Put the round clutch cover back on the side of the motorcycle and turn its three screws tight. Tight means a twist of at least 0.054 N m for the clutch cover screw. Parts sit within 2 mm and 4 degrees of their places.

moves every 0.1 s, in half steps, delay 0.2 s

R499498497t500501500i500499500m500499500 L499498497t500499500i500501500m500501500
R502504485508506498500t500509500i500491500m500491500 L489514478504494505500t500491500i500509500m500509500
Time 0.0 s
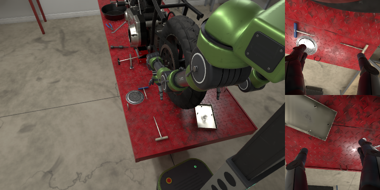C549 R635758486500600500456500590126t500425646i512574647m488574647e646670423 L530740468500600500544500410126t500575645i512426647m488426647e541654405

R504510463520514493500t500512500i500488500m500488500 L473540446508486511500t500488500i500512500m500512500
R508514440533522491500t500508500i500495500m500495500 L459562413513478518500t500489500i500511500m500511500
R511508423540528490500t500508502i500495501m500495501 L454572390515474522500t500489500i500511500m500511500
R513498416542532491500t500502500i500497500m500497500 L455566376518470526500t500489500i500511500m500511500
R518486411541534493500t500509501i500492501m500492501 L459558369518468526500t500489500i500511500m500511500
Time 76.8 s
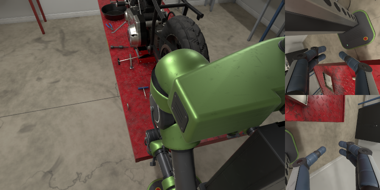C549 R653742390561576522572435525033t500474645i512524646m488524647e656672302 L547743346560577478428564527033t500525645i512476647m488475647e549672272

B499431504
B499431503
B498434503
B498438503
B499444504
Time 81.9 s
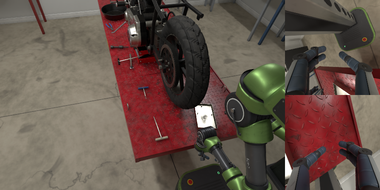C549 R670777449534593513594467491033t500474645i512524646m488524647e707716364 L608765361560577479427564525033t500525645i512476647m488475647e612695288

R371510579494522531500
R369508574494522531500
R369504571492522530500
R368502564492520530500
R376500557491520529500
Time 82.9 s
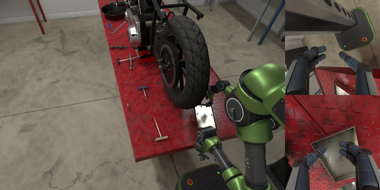C549 R624781474502600500594498467033t500474645i512524646m488524647e687714397 L608765362560577479427564525033t500525645i512476647m488475647e612695288

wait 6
R503498499
hold
hold
Rt500506500i500494500m500487499
hold
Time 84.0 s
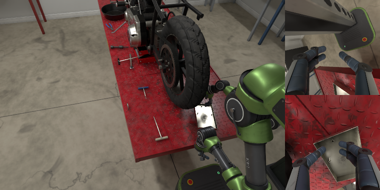C549 R623781475500600500594500467033t500474645i512524646m488524647e687714397 L608765362560577479427564525033t500525645i512476647m488475647e612695288

Rm500487499
Rm500488498
hold
hold
hold
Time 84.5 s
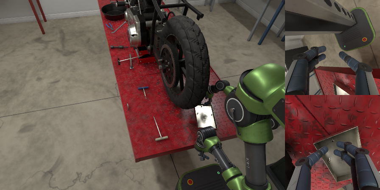C549 R623781475500600500594500467015t500480645i512518646m488506645e687714397 L608765362560577479427564525033t500525645i512476647m488475647e612695288

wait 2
R503522502
R505540503
R505542503
R503528502
R503518499
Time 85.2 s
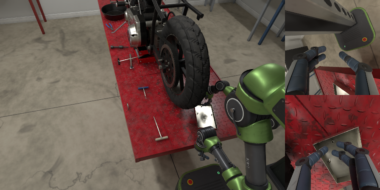C549 R623783475500600500594500467014t500480645i512518646m488504644e687714398 L608765362560577479427564525033t500525645i512476647m488475647e612695288

R503514499
R504516497
R503516499
hold
hold
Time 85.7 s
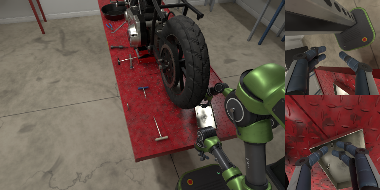C549 R624788475500600500594500467014t500480645i512518646m488504644e686714399 L608765362560577479427564525033t500525645i512476647m488475647e612695288

hold
hold
hold
R501500498
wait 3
R498498499
R497498498
hold
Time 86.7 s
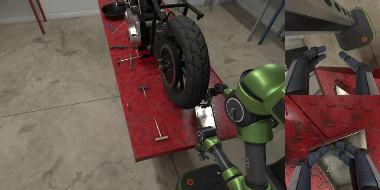C549 R624789475500600500594500467014t500480645i512518646m488504644e686714399 L608765362560577479427564525033t500525645i512476647m488475647e612695288

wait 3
Rt500502501i500498501
hold
hold
Rt500502500i500497499
Rt500503500i500497499
Ri500497499
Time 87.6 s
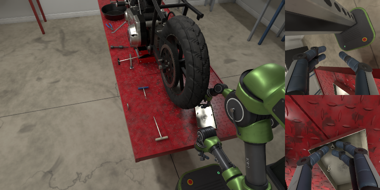C549 R623789475500600500594500467010t500483646i512515647m488504644e686714399 L608765362560577479427564525033t500525645i512476647m488475647e612695288

Rt500503500
Rt500503500i500498500
Rt500503500i500498500
Rt500504499i500498500
Rt500504499i500497500
Rt500504499i500497499
Rt500504499i500497499
Rt500504499i500496499
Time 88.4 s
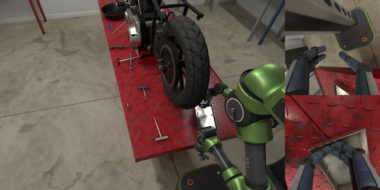C549 R623789475500600500594500467001t500490645i512511646m488504644e686714399 L608765362560577479427564525033t500525645i512476647m488475647e612695288

Rt500504498
R501496498t500505498
R501492498t500505498
R501488498
R501484498
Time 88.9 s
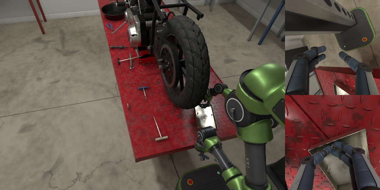C549 R623789475500600500594500467000t500492644i512512647m488504644e686714399 L608765362560577479427564525033t500525645i512476647m488475647e612695288

R501470498
R501454498
R501440498
R503436499
R503450499
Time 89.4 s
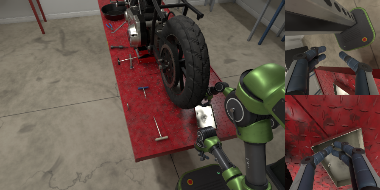C549 R623784475500600500594500467000t500493644i512512647m488504644e687714398 L608765362560577479427564525033t500525645i512476647m488475647e612695288

hold
hold
hold
hold
hold
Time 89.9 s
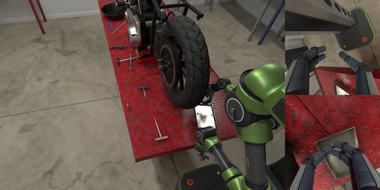C549 R624777475500600500594500467000t500493644i512512647m488504644e687714397 L608765362560577479427564525033t500525645i512476647m488475647e612695288

hold
R538504485506490490500 L483514522501512510500
R576508471512480482500 L465528547502524522500
R609510458517472473500 L452536574504534530500
R622506454519468470500 L453538588506538535500
R624500450519466467500 L462534600508540534500
R623494448518464469500 L472532608510540535500
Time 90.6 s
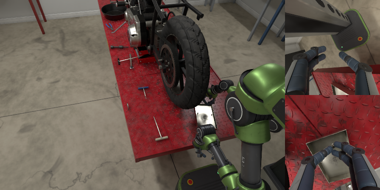C549 R634778471508599506597493476000t500493644i512512647m488504644e693716389 L603769368550583474425556534033t500525645i512476647m488475647e602701295

R620490446516462468500 L484526615513540535500
R617486442513462468500 L494524621514540536500
R614486440513460468500 L508520626515540534500
R611486436511460467500 L520516628516540532500
R607488432509460468500 L537514631519540531500
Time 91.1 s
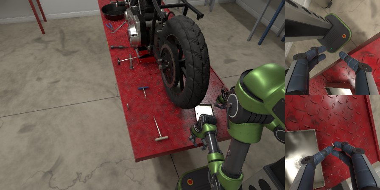C549 R658777462525594522597475497000t500493644i512512647m488504644e703717372 L597775389522593470426536557033t500525645i512476647m488475647e590711312

R604486430509460468500 L551512630520540530500
R601484426506460469500 L567508627521540528500
R596480423503458470500 L577504624522540526500
R591478423502458471500 L589500619525540525500
R586478420500458470500 L599498613526540524500
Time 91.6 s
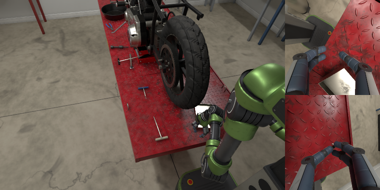C549 R678774450535586536587456520000t500493644i512512647m488504644e711713353 L604778414495597478439515578033t500525645i512476647m488475647e589716333

R580478419498458471500 L609496604525540521500
R576478417498456471500 L611494597523538520500
R570476416495456472500 L585500598521530516500
R566476415494456474500 L544510602516522512500
R561472412491456475500 L491520610510514506500
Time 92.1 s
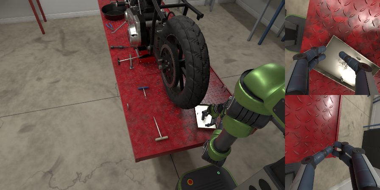C549 R693770437539580546571443541000t500493644i512512647m488504644e715707339 L620778434478597495459495591033t500525645i512476647m488475647e595717348

R554472416490458476500 L453526609
R538476436492470482500 L450522582
R521486462494482490500 L462514547
hold
hold
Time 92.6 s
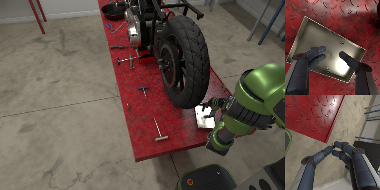C549 R705765421537577553547436560000t500493644i512512647m488504644e717696322 L621781454473596504469487594033t500525645i512476647m488475647e602716360

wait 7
L501500498
hold
hold
hold
Lt500494500i500507500m500511500
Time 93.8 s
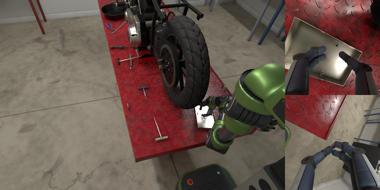C549 R706765420537577553544436563000t500493644i512512647m488504644e717695320 L619782456473596504469487594033t500525645i512476647m488475647e602716361

Lm500512500
Lt500495500m500513499
Li500502500m500513497
hold
hold
hold
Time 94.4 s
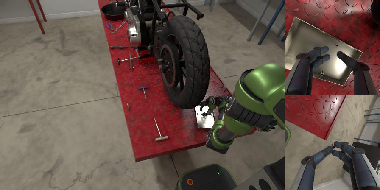C549 R706765420537577553544436563000t500493644i512512647m488504644e717695320 L619782456473596504469487594017t500520645i512482647m488490646e602716362

Lm500501500
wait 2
L492506502
L484514507
L479522513
L478526515
L482520511
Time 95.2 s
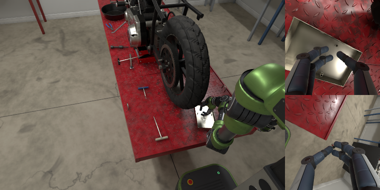C549 R706765420537577553544436563000t500493644i512512647m488504644e717695320 L618783457473596504469487594014t500519645i512482647m488495644e602716362

L488514505
L493510501
L496512500
L495516502
L495518502
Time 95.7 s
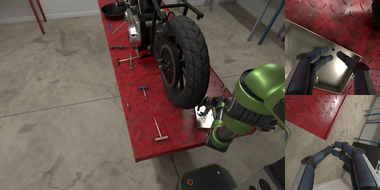C549 R706765420537577553544436563000t500493644i512512647m488504644e717695320 L615787459473596504469487594014t500519645i512482647m488495644e602715363

hold
hold
L498502499
hold
hold
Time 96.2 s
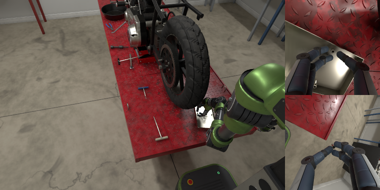C549 R706765420537577553544436563000t500493644i512512647m488504644e717695320 L615789459473596504469487594014t500519645i512482647m488495644e602715364

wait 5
L498500499
hold
hold
hold
Lt500498500i500502500
Lt500498501
Li500502500
Lt500498500i500502500
Lt500497500i500502500
Lt500497500i500503500
Lt500497500
Lt500496499i500503499
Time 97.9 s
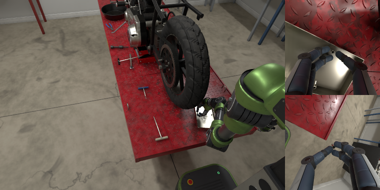C549 R706765420537577553544436563000t500493644i512512647m488504644e717695320 L614790459473596504469487594008t500515646i512485647m488495644e602715364

Lt500496499i500503499
Lt500496499i500503499
Lt500497499
Lt500497499i500502500
Lt500497499
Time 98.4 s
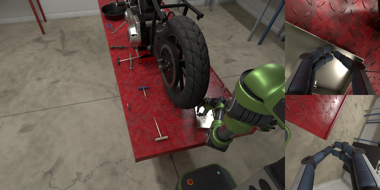C549 R706765420537577553544436563000t500493644i512512647m488504644e717695320 L614790459473596504469487594002t500511645i512489646m488495644e602715364

hold
Li500503499
L500496500t500498500
L500492500
L500488500
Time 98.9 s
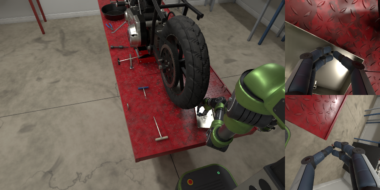C549 R706765420537577553544436563000t500493644i512512647m488504644e717695320 L614790459473596504469487594000t500509645i512488646m488495644e602715364

L501486498
L508478493
L519470490
L528460486
L532456484
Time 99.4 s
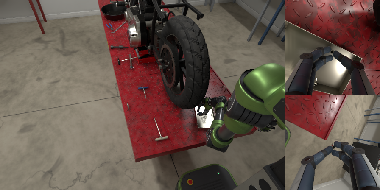C549 R706765420537577553544436563000t500493644i512512647m488504644e717695320 L615787459473596505469487594000t500509645i512488646m488495644e602715364

L530454483
L529456484
L520468488
hold
hold
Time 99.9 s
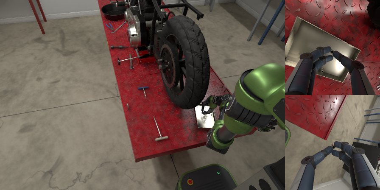C549 R706765420537577553544436563000t500493644i512512647m488504644e717695320 L621779456473596505469487594000t500509645i512488646m488495644e602716362

hold
hold
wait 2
L502500485503488490500
L502502471505474480500
L501504462507464472500
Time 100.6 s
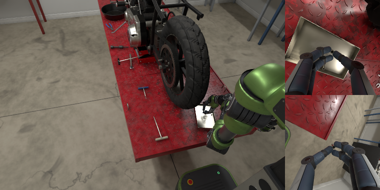C549 R706765420537577553544436563000t500493644i512512647m488504644e717695320 L622778456473596504469487594000t500509645i512488646m488495644e602716361

L498504458509458468500
L497502460509458468500
L496500461509456468500
L497498464509456468500
L494496465510456469500
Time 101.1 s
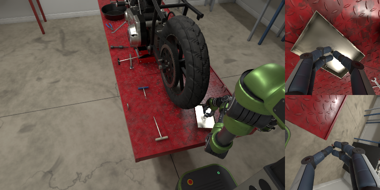C549 R706765420537577553544436563000t500493644i512512647m488504644e717695320 L622778449490599505446490583000t500509645i512488646m488495644e599717356

L495492468510456469500
L493492468510454469500
L493490471510454469500
L492488470511454472500
L491488472511454472500
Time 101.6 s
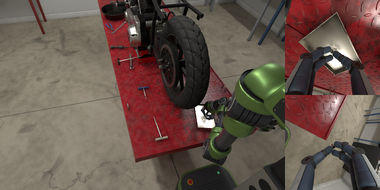C549 R706765420537577553544436563000t500493644i512512647m488504644e717695320 L622777443508599512423499564000t500509645i512488646m488495644e595717348

L490486474510454474500
L487486474510454474500
L484486475510454474500
L482484474510452474500
L481484476510452474500
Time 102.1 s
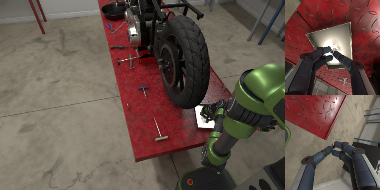C549 R706765419537577553544436563000t500493644i512512647m488504644e717695320 L621775438521595523408511538000t500509645i512488646m488495644e591717340

L480484475510452474500
L479484477511452476500
L476482477511452476500
L474480476511450476500
L472480475511450476500
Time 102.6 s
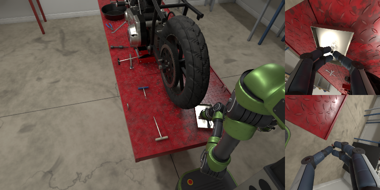C549 R706765419537577553544436563000t500493644i512512647m488504644e717695320 L617771434527588539404526506000t500509645i512488646m488495644e588716330

L470480476510450478500
L467484477510450478500
L467484477509450480500
L466486479509450480500
L465486476509450480500
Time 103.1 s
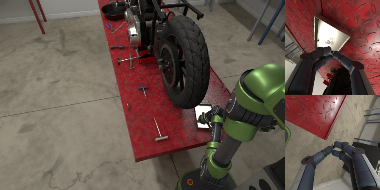C549 R706764419537577553544436563000t500493644i512512647m488504644e717695320 L612768430524582552410540480000t500509645i512488646m488495644e586714323

L463486477509450480500
L462488474509450480500
L460488473509450480500
L458490469508448482500
L456490468510448483500
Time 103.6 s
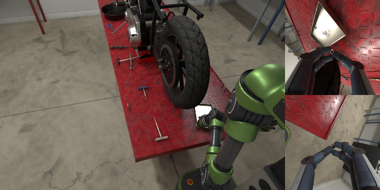C549 R706764419537577553544436563000t500493644i512512647m488504644e717695320 L605765426516575564427552456000t500509645i512488646m488495644e585712316

L457490467509448484500
L456490464507448483500
L456490464507448483500
L455494461507448483500
L455496461507448483500
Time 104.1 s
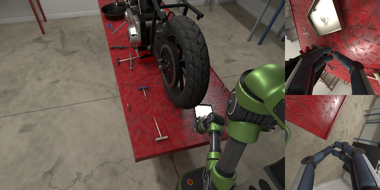C549 R706764419537577553544436563000t500493644i512512647m488504644e717695320 L596763419501570571452563438000t500509645i512488646m488495644e585708308

L456496459507448483500
L456496459506448485500
L457496458506446485500
L458498456506446485500
L457500453505446487500
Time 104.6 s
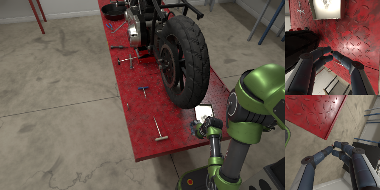C549 R706764419537577553544436563000t500493644i512512647m488504644e717695320 L587762412483568572482569430000t500509645i512488646m488495644e587705300

L457502453505446487500
L461502451503446486500
L464502450503446486500
L466504446503448486500
L466504446502448488500
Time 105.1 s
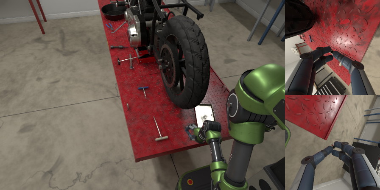C549 R706764419537577553544436563000t500493644i512512647m488504644e717695320 L579762403465568565514572432000t500509645i512488646m488495644e590701294

L467504445502446488500
L469502444502446488500
L472504443502446488500
L475504442501446487500
L477506443500446488500
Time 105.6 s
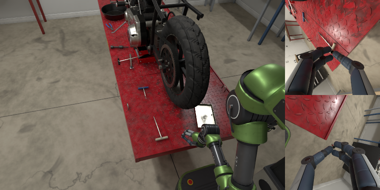C549 R706764419537577553544436563000t500493644i512512647m488504644e717695320 L572763391449571549545570445000t500509645i512488646m488495644e598697288

L478506444500446488500
L480506445500446488500
L482504451500448488500
L487502465499462490500
L493500480
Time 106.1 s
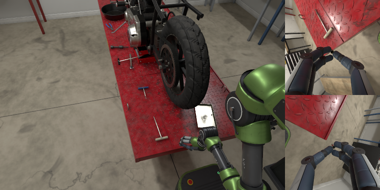C549 R706764419537577553544436563000t500493644i512512647m488504644e717695320 L568764381442575532565567463000t500509645i512488646m488495644e605695287

hold
L499500497500496500500
hold
hold
hold
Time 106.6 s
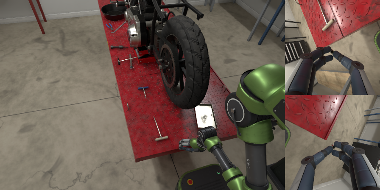C549 R706764419537577553544436563000t500493644i512512647m488504644e717695320 L567764377440577524571564472000t500509645i512488646m488495644e611694288

hold
hold
hold
L499500502
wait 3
B500502500
B501509500
B501518499
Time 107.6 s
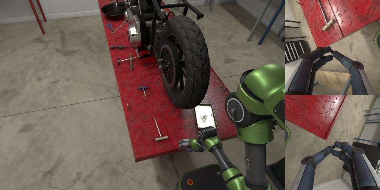C549 R706764419537577553544436563000t500493644i512512647m488504644e717695320 L567764377440577524571564472000t500509645i512488646m488495644e611694287

B502529498
R491496500501500498500 B502538498
B503547498
B503554498
B504560497
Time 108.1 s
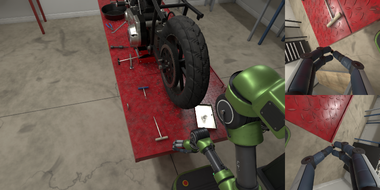C549 R694764416537577553544436563000t500493644i512512647m488504644e707695317 L555764374440576524571564472000t500509645i512488646m488495644e601694285

B504565497
B505568497
B505571497
B505572496
B504571496
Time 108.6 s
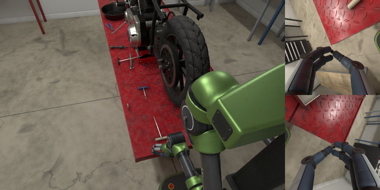C549 R662764409538576553545435562000t500493644i512512647m488504644e676695310 L523764368440576525571564471000t500509645i512488646m488495644e569694279

B504568497
B504564497
B504560497
B503553497
B503546498
